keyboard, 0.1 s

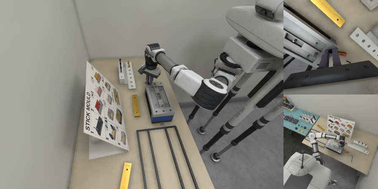R 78 593 644, 0 100 0, -86 0 51, 12. Base. Camera 1564, 4 74 67, 100 -5 0

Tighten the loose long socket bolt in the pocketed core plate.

> e13 x12
